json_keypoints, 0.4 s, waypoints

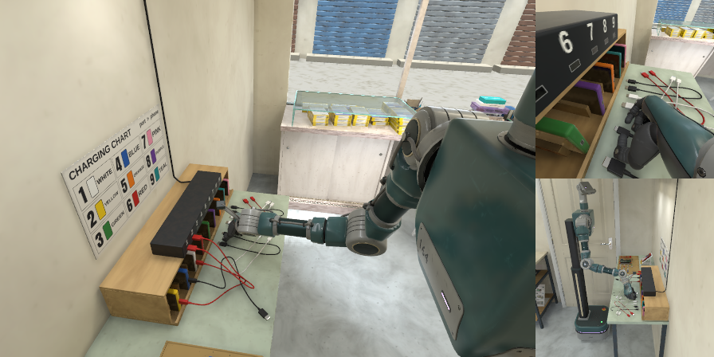R 506 -473 -2, 53 -1 -85, -10 -99 -5, 11, tips 18 28 106, 17 65 108, 6 43 74, -10 40 66, -21 39 59. Base. Camera 291 279 731, 9 -84 -54, -99 -12 3
{"arm": {"points": [442.3, -471.9, 99.9, 507.1, -457.8, -1.2, 504.2, -488.3, -2.7], "thumb": [17.8, 28.5, 106.1], "index": [17.5, 65.3, 107.7], "middle": [6.5, 43.2, 74.3], "ring": [-9.7, 40.3, 65.8], "little": [-21.4, 38.7, 59.3]}, "base": [0.0, 0.0, 0.000]}

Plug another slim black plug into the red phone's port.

{"arm": {"points": [442.3, -468.9, 94.4, 506.7, -459.3, -7.6, 503.7, -490.1, -7.7], "thumb": [17.7, 28.8, 106.2], "index": [17.4, 65.1, 107.6], "middle": [5.7, 43.2, 74.1], "ring": [-9.8, 40.4, 65.1], "little": [-21.1, 39.2, 59.0]}, "base": [0.1, 0.1, 0.000]}
